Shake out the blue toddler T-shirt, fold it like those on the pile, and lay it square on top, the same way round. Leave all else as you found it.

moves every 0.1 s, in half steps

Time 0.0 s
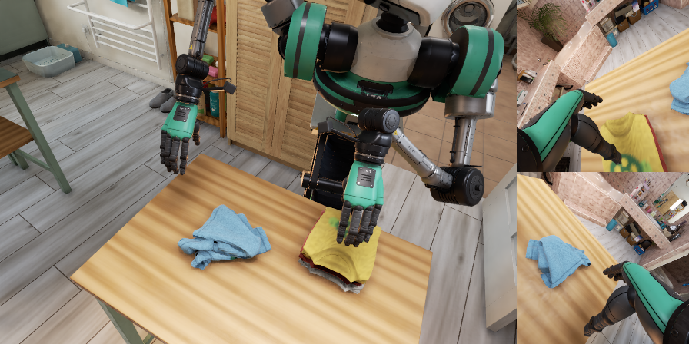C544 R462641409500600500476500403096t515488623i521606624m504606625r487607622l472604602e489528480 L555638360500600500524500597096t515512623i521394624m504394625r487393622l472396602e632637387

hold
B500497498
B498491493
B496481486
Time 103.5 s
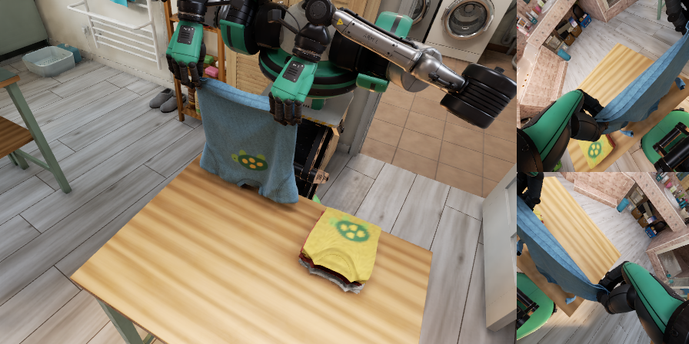C544 R467602432507597525473525407000t516545622i522557626m504555624r488550622l472552609e423566513 L521605405516597520561474575000t517452621i520440626m504444624r487447622l473445610e605572380

R479546463497500500500 L479544463497500503500
R479546463496500502500e498504487 L480544462e505518497
R479544463 L483544462497500503500
R479544460496502502500 L483544462497500503500
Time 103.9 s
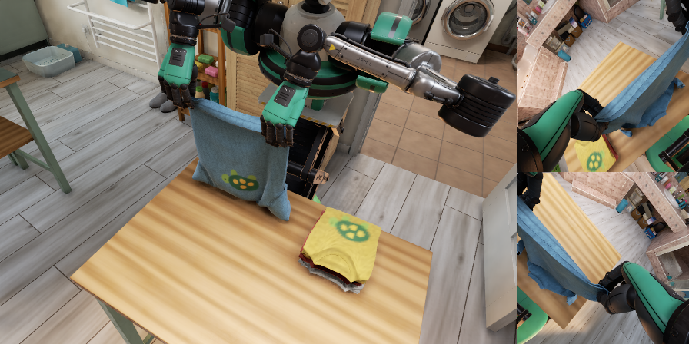C544 R463611425506597523473524407000t516545622i522557626m504555624r488550622l472552609e422567510 L517614397515597519562476575000t517452621i520440626m504444624r487447622l473445610e606576379

R479548458496502502500 L482546460496498505500e497534497
R476550455493502502500 L479548458
R474548454 L477548456495498503500
R473548455496502502500 L477548456495498503500
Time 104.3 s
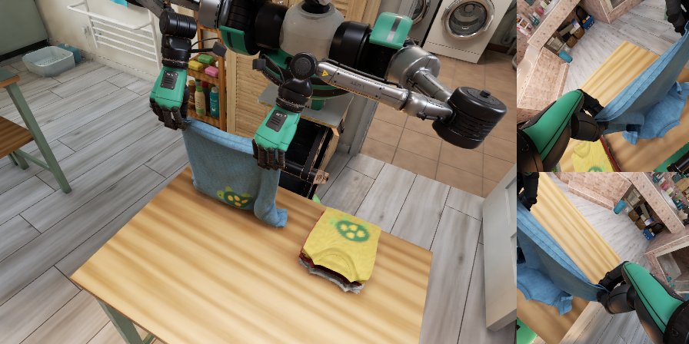C544 R458621415506598520472521406000t516545622i522557626m504555624r488550622l472552609e421569504 L513624388513598517562479576000t517452621i520440626m504444624r487447622l473445610e605582378

R471548457495504503500 L476550458495496503500
R473548458493504502500 L474548456
R476546458e498506475 L474546456497498503500
R476546461496502502500e501500472 L476544455496498505500
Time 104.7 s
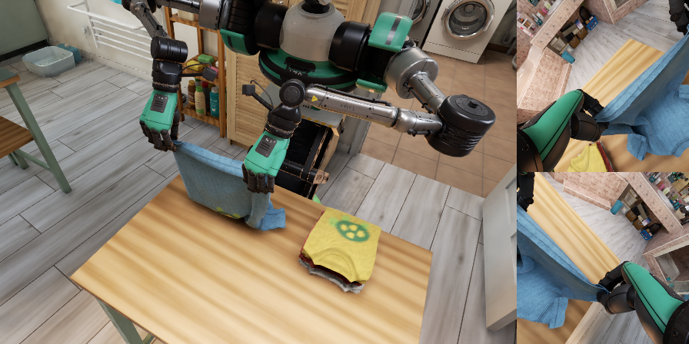C544 R453631406505598518470518406000t516545622i522557626m504555624r488550622l472552609e421571498 L507634379511598515561481577000t517452621i520440626m504444624r487447622l473445610e602587378

R477546459496502502500 L477542453
R477548456496502502500 L477544453497498503500
R475546452496502502500 L474544454497498503500
R474546451496502502500 L474546454496496502500e477514499
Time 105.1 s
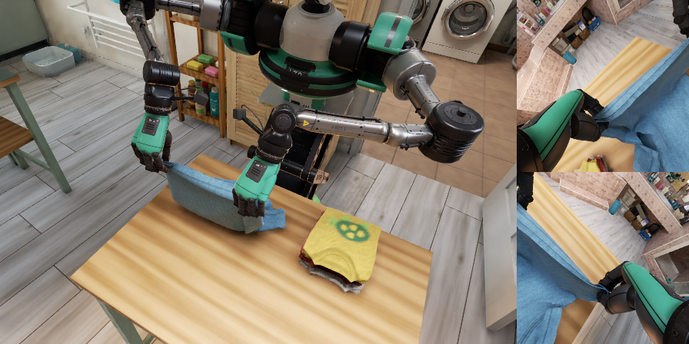C544 R448641397505599516469516406000t516545622i522557626m504555624r488550622l472552609e422572490 L503643369509599513560484578000t517452621i520440626m504444624r487447622l473445610e599591378

R472544452494502500500 L474542454e477512499
R472544452494504500500 L476542455497498503500e479514500
R472546452 L477542456497498503500
R474544454496502502500 L479540458496498505500
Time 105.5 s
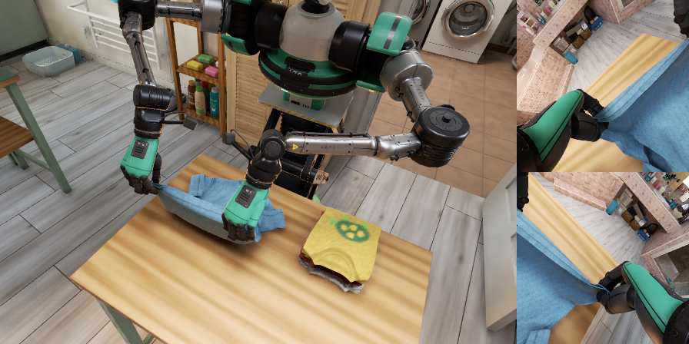C544 R443651387505599513467514407000t516545622i522557626m504555624r488550622l472552609e423575482 L497653360508599512559486580000t517452621i520440626m504444624r487447622l473445610e594594378

R477542456496502502500 L477540459497498503500
R477538456496504502500 L477540462497496503500
R477538456496504502500e514516459 L477540462496496502500
R477540456496502502500e516516461 L479542460496498502500
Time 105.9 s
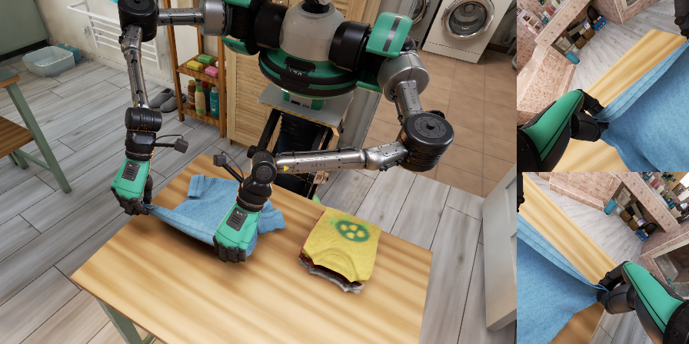C544 R438660378504599511466512407000t516545622i522557626m504555624r488550622l472552609e426579473 L493661351507599510557488581000t517452621i520440626m504444624r487447622l473445610e588598378

R477544456496502502500 L479540458496498505500
R478542455496502502500 L479540460497496503500
R480540456496504502500 L480540465497496503500
R482534463 L481534467
